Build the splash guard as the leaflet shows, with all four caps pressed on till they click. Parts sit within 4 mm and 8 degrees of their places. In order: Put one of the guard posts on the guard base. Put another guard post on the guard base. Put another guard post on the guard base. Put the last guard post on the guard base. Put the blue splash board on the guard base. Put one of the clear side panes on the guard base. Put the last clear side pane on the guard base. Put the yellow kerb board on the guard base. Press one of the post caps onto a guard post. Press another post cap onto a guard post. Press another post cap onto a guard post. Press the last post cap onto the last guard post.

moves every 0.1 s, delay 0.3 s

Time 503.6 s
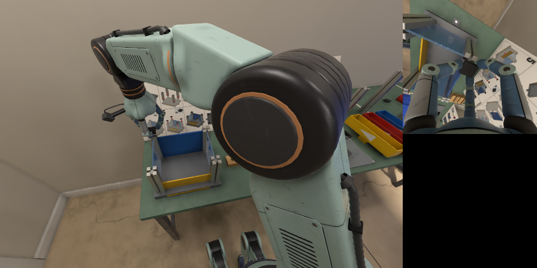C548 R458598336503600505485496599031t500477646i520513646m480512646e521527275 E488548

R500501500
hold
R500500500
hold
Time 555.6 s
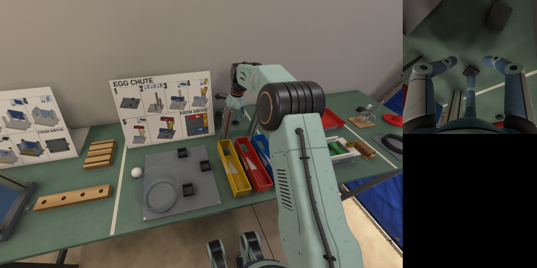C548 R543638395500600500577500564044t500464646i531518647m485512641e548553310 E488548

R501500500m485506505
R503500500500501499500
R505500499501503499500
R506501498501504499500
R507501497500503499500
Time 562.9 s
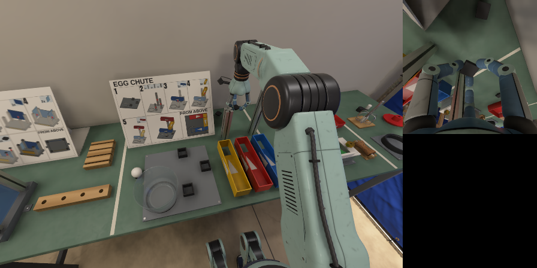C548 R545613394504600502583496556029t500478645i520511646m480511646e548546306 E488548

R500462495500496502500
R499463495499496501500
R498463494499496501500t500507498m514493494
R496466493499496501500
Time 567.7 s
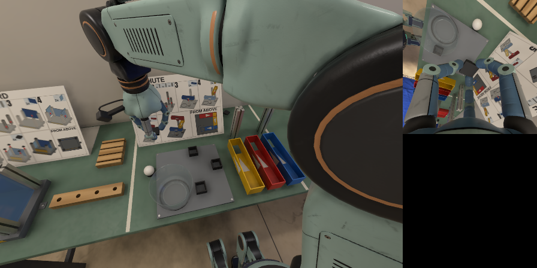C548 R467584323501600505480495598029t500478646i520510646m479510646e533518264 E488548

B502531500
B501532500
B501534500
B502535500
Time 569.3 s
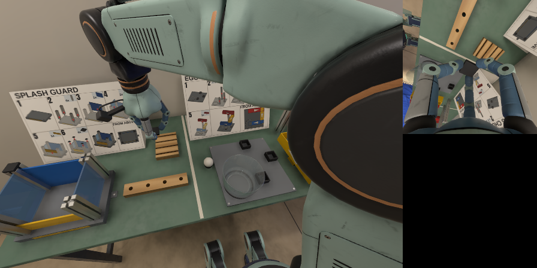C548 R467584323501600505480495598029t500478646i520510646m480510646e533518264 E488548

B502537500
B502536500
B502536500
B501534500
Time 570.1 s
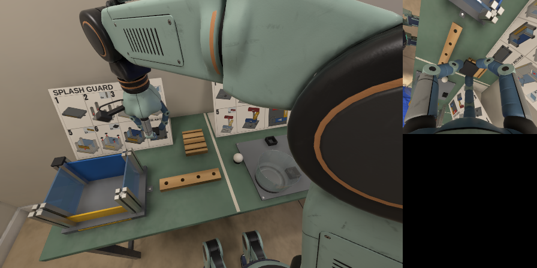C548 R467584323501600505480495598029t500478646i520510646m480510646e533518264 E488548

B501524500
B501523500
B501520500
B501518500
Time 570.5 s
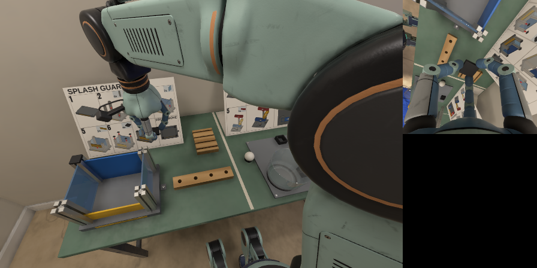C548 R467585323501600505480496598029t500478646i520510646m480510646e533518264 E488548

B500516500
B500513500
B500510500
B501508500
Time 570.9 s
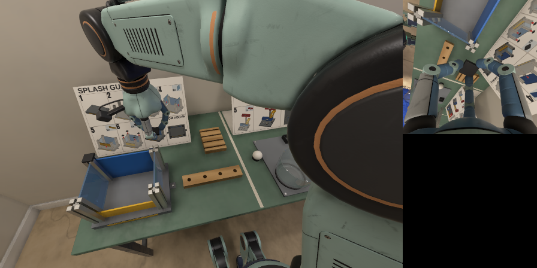C548 R467585323501600505480495598029t500478646i520510646m480510646e533518264 E488548

B501506500
B500504500
hold
hold
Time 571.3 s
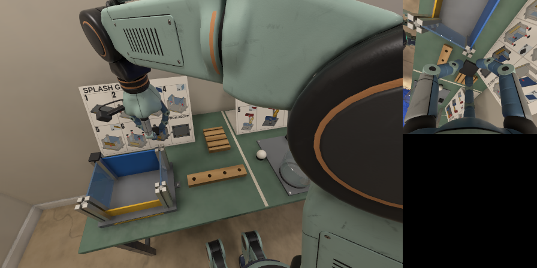C548 R467584323501600505480495598029t500478646i520510646m480510646e533518264 E488548

hold
hold
hold
R500504500
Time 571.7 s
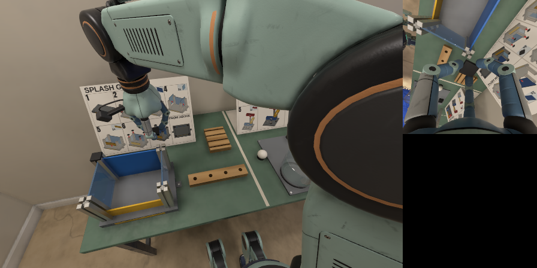C548 R467584323501600505480495598029t500478646i520510646m480510646e533518264 E488548

R501509500
R501513500
R502516500
R501518500
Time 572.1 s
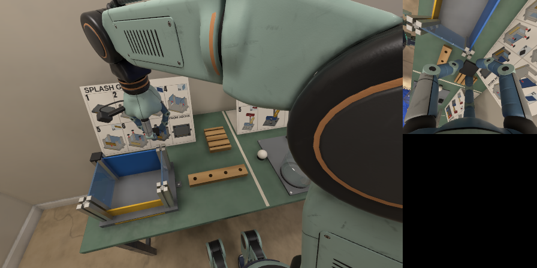C548 R467586323501600505480495598029t500478646i520510646m480510646e533518264 E488548

R500519500
R500519500
R500518500i486493494
R501513500
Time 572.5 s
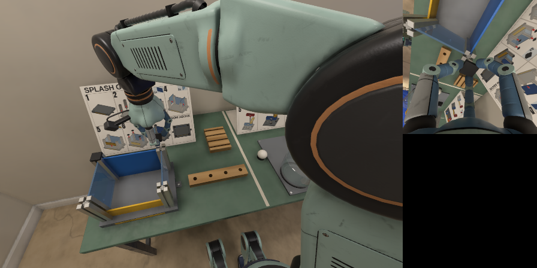C548 R467594323501600505480496598029t500478646i520510646m480510646e532518264 E488548

R501509500
R500505501
hold
hold
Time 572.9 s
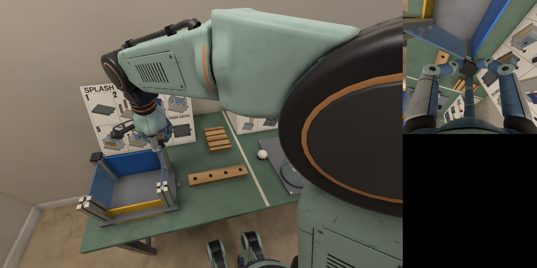C548 R468600323501600505480495598029t500478646i520510646m480510646e532519265 E488548

hold
hold
R500501500
hold
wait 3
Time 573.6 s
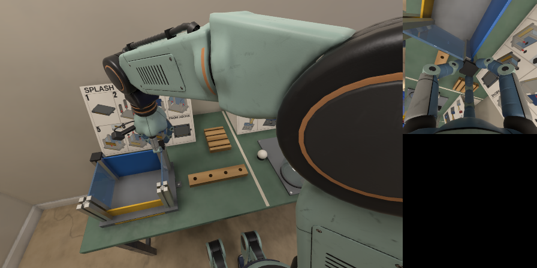C548 R468601323501600505480495598029t500478646i520510646m480510646e532519265 E488548

R500501500
R500503500499501500500
R500504500
R500503500
R500503500
hold
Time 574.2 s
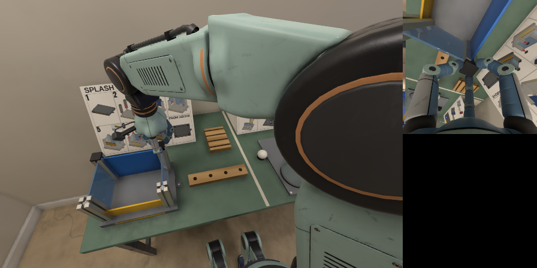C548 R468602323501600504481496598029t500478646i520510646m480510646e531519266 E488548

R500502500
R500501499
hold
hold
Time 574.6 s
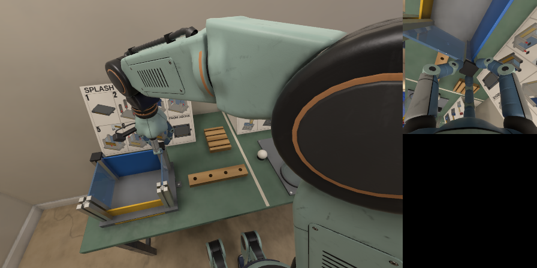C548 R468603323501600504481496598029t500478646i520510646m480510646e531519266 E488548

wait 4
R500501500t500513494i480491489m519490490
R500502500t500514493i479490488m521489489
R500503501
R500504501t500513494i479490489
R500504500
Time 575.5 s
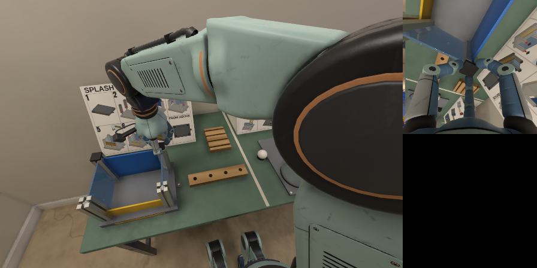C548 R468603323501600504481496598028t500478646i520510646m480510646e531519266 E488548

R500505500
R500506500m522490489
hold
R500506500
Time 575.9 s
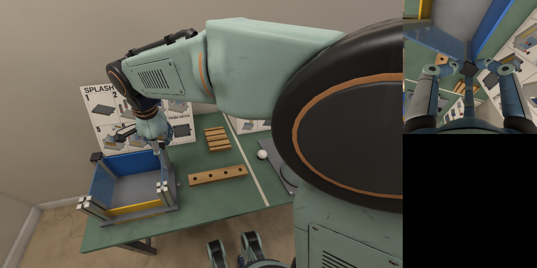C548 R467604323501600504481496598027t500479645i520510645m480510646e531519266 E488548

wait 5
R500507501
hold
R500508500
R500509500
hold
hold
hold
hold
R500508501t500511495i481491491m520491491
R501506501t500510496i483491492m518492492
R500505500i484492493m517492493
R500503500t500509497i484493493m516493493
R500501500t500508497i485493494
R500500500m515493494
R500498500m515494494
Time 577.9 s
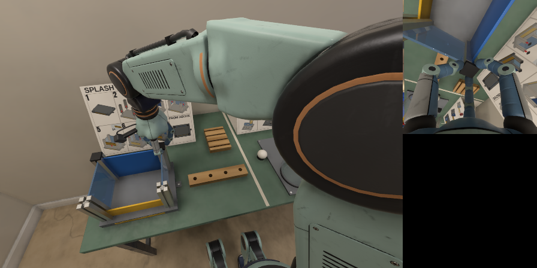C548 R468604323501600504481496598028t500479645i520510645m480510646e531519266 E488548

R500496500i485493494
R500495500
R500496500i486493494
Rt500508497m514494494
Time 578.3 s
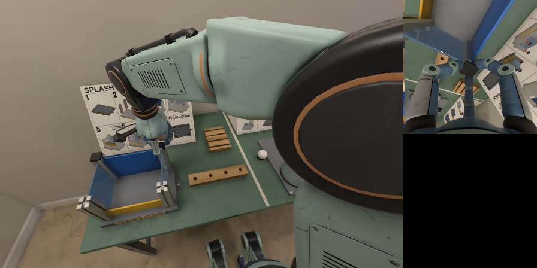C548 R468603323501600504481496598028t500478645i520510646m479510646e531519266 E488548

hold
hold
R500500500
R500501500
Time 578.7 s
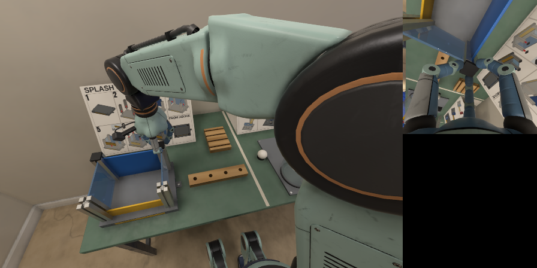C548 R468602323501600504481496598029t500478646i520510646m479510646e532519266 E488548

R500502500
R500503500
R500504500
R501503500
R501502500
hold
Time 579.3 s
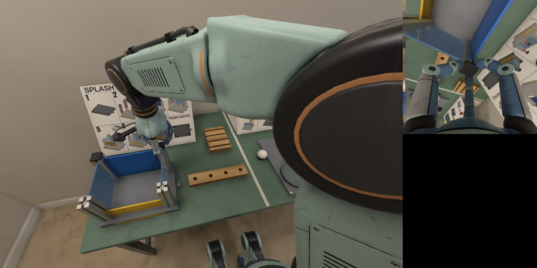C548 R468603323501600504481496598029t500478646i520510646m479510646e531519266 E488548

R500502500
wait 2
Rt500504498i492497497m507496497
R500501500t500499500i499500500m501500500
Rt500498500i502501500m498501500
R500501500t500496500i503502500m497502500
Rt500489500i509506500m491506500
Rt500489501i510507500m491507500
Ri507505500
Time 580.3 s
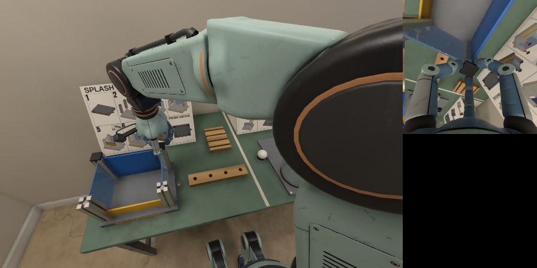C548 R468603323501600504481496598032t500476646i522511646m478511646e531519266 E488548

Rm497503500
Ri500501500m500501500
hold
hold
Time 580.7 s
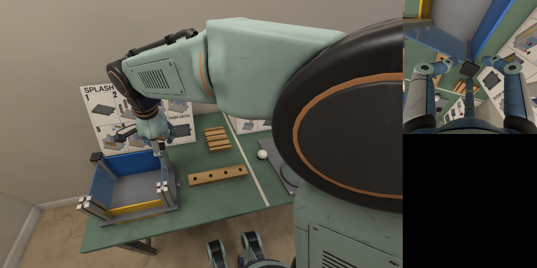C548 R468604323501600504481496598054t500465646i531517646m469517646e531519266 E488548

R499495500
R499489501
R501484501500499500500
R503481501499496500500
R504479502499493500500
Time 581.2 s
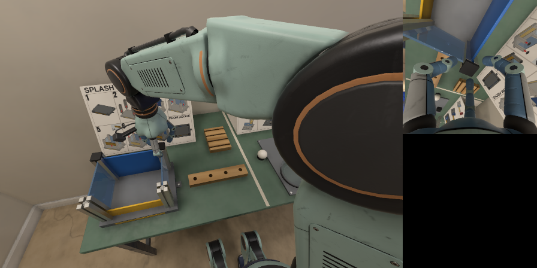C548 R468601323501600504481496598054t500465647i531518646m469518646e532519266 E488548

R506480503498492500500
R507480503498491500500
R507480504498490500500
R506483503499492500500
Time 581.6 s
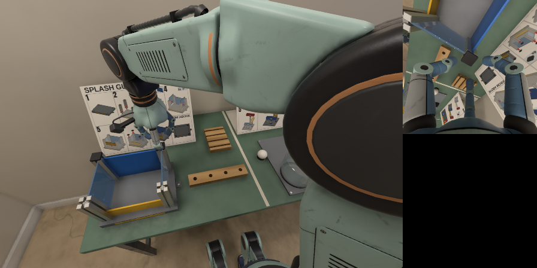C548 R469592324500600502472498596054t500465647i531518646m469518646e533518265 E488548

R504488502499495500500
R502493501499497500500
hold
hold
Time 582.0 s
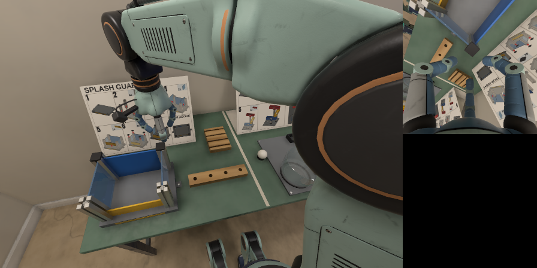C548 R472585325500600501461499592054t500465647i531518646m469518646e534518264 E488548

hold
B500498500
B500496500
B500493500
B501490500
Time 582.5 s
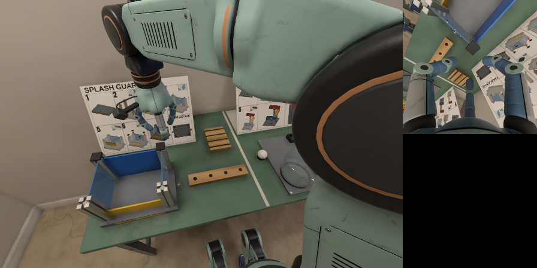C548 R472584325500600500460500592054t500465647i531518646m469518646e535518265 E488548

B501487500
B501485500
B501483499
B501480499
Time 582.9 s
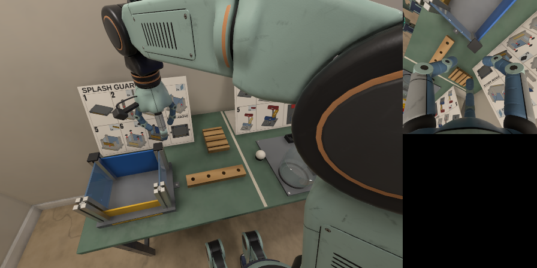C548 R472584325500600500460500592054t500465647i531518646m469518646e535518265 E488548

B501477500
B501475500
B501473500
B502471499
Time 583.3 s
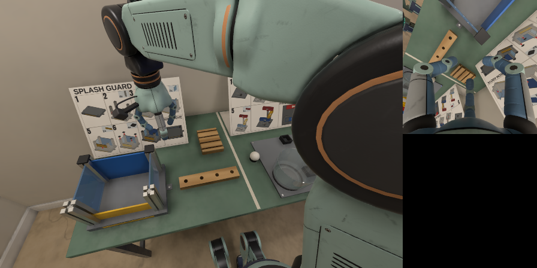C548 R472584325500600500460500592054t500465647i531518646m469518646e536518265 E488548

B502470499
B502467499
B502466500
R501500500 B502464500
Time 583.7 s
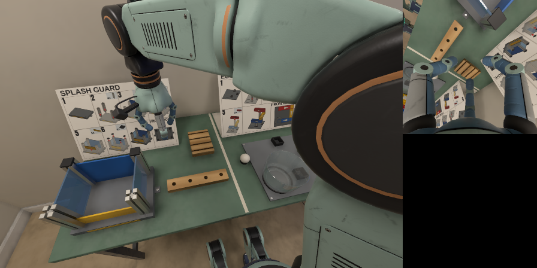C548 R472584325500600500460500592054t500465647i531518646m469518646e536518265 E488548

B502464500
B502463499
B502462499
B502461499
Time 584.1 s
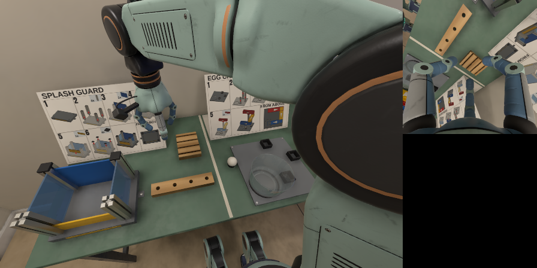C548 R472585325500600500460500592054t500465647i531518646m469518646e536518265 E488548

B502460500
B502461500
B502461499
B502460499
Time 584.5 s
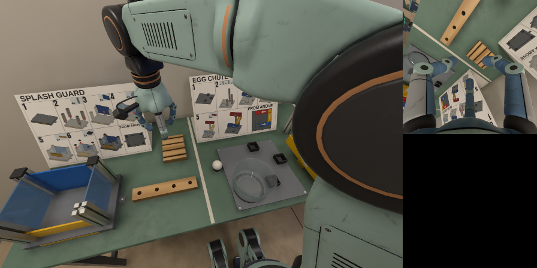C548 R472585325500600500460500592054t500465647i531518646m469518646e536518265 E488548

B502461499
B502462500
B502463500
B502464499
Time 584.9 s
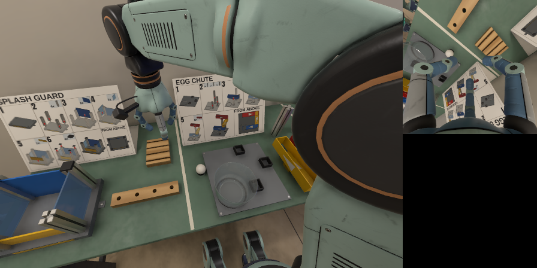C548 R472585325500600500460500592054t500465647i531518646m469518646e536518265 E488548

B502465499
B502466499
B501469500
B501470500
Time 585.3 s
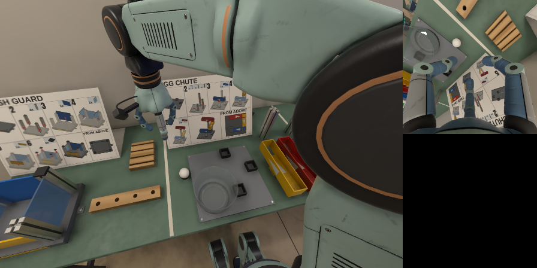C548 R472585325500600500460500592054t500465647i531518646m469518646e536518265 E488548

B501471500
B502473499
B502476499
B501478500
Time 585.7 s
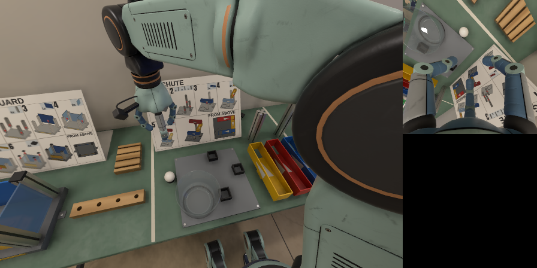C548 R472585325500600500460500592054t500465647i531518646m469518646e536518265 E488548

B501480500
B501483500
B501486500
B500489500
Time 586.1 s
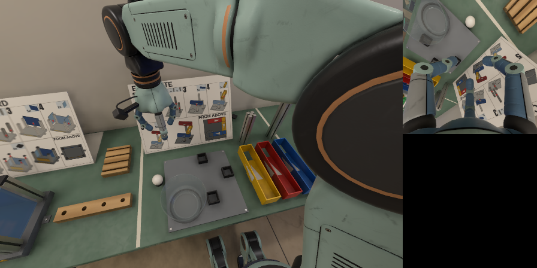C548 R472585325500600500460500592054t500465647i531518646m469518646e535518265 E488548

B500491499
B500494500
B501497500
hold
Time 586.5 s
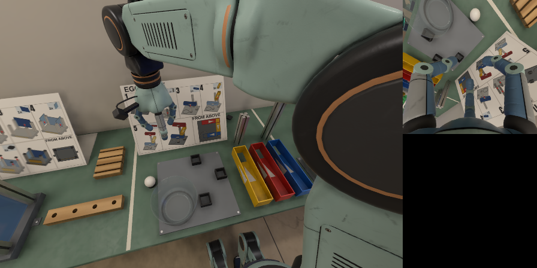C548 R472585325500600500460500592054t500465647i531518646m469518646e535518265 E488548

hold
hold
hold
R507499505500496500500
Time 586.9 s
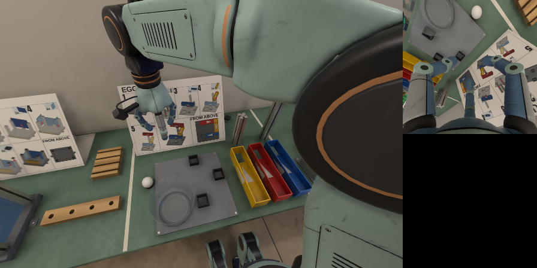C548 R472585325500600500460500592054t500465647i531518646m469518646e534518265 E488548

R514499512500492500500
R523499519500488500500
R529498523500485500500
R531498525500483500500
